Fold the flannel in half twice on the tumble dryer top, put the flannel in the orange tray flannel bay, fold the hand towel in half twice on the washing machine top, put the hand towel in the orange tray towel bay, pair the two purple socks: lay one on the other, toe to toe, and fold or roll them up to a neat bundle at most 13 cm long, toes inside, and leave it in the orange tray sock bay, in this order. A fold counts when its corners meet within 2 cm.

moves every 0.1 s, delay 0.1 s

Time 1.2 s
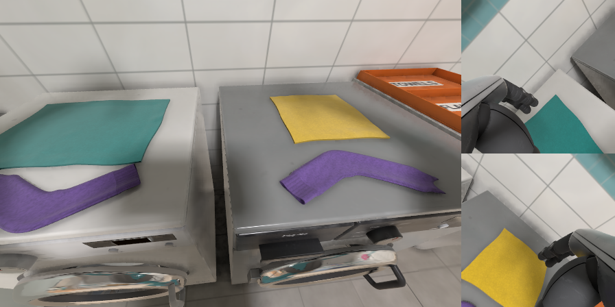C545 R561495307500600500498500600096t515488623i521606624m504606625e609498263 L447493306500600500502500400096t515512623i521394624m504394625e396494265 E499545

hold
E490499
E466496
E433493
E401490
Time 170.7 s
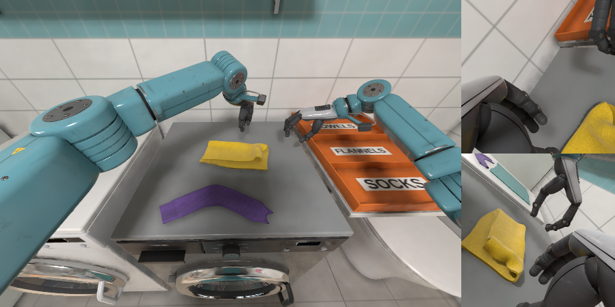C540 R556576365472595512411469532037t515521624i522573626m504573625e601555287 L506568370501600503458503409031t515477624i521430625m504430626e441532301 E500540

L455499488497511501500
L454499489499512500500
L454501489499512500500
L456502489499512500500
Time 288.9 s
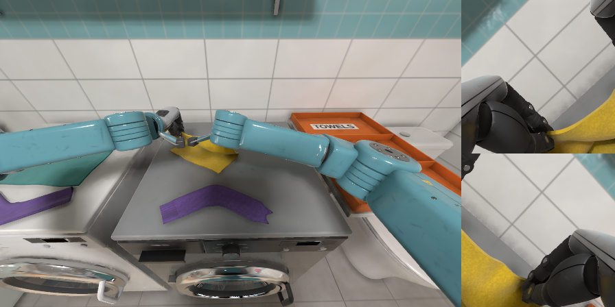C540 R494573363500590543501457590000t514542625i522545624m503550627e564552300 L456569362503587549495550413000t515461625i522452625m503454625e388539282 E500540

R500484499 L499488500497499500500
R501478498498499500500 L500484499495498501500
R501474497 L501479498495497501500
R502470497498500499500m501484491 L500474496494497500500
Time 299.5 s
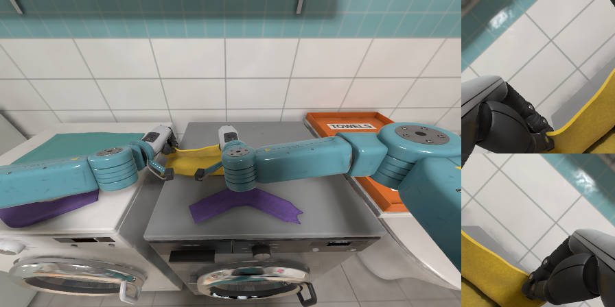C540 R495579349494581558492441581000t513546624i521544624m502550627e573545300 L452579350506581559493559419000t515461625i522452625m503454625e380549272 E500540

R500510492504500500500 L500510492504500500500
R499507495 L500507495502500500500
R500505498501500500500 L500504498501500500500
R500502499
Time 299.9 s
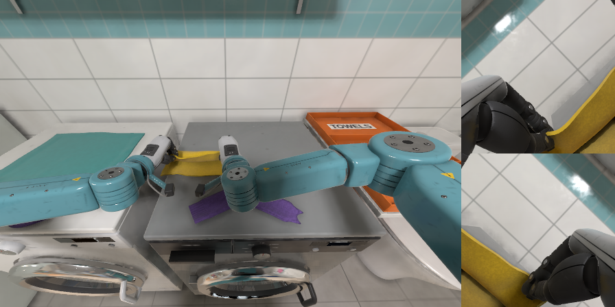C540 R495583347493578562492438578000t513546624i521544624m502550627e572548300 L452583347506578562493563422000t515461625i522452625m503454625e379552271 E500540

L500500500
hold
hold
R500501499 L500502498
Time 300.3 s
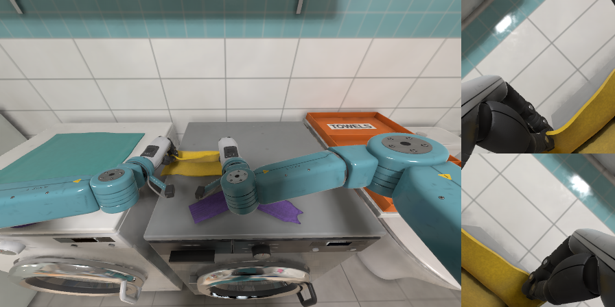C540 R495583346493578562492437577000t513546624i521544624m502550627e572548300 L452583347506578562493563422000t515461625i522452625m503454625e379552271 E500540

R500504498501500500500 L500504497501500499500
R499507495 L499506495502500499500
R498508493502500500500e496503500 L499507493
R499508492 L499508491502500500500
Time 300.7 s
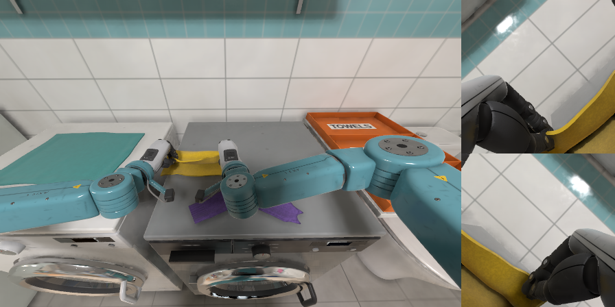C540 R494586345493577564492436576000t513546624i521544624m502550627e571549300 L451585345506577564493564424000t515461625i522452625m503454625e378554270 E500540

R499508491502500500500 L498509491502500500500
R499509491502500500500 L498509491502500500500
R499508492502501500500 L498508492502500500500
R499507495 L498506494
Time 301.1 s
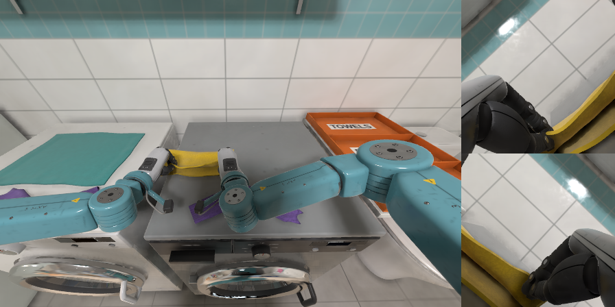C540 R494589341494575566493434575000t513546624i521544624m502550627e570552299 L451589341506575566493566426000t515461625i522452625m503454625e377557267 E500540

R499505497501500500500 L498505496501500500500
R500503499 L499503498
L500501499
hold
